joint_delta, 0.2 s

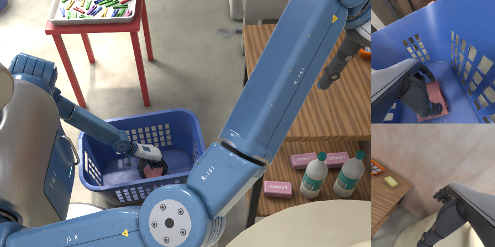R joints 111 4 -61 53 60 -101 41, 862 24 1228, 0 0 -100, 100 0 0, 136, tips 21 -16 175, 30 148 177, 6 149 178, -18 150 173, -40 147 146. L joints -28 35 -14 69 59 -2 1, 289 516 71, 1 -22 -98, -95 -32 6, 48, tips 16 -19 177, 30 -113 178, 9 -62 96, -14 -59 85, -30 -57 77. Torso joints 135. Camera 538 -541 1830, -4 61 -79, 100 1 -5

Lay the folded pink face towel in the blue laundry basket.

Ri500500500r500500500 L526549413490505543505501t500500500i500500500m500500499r500500500l501500500
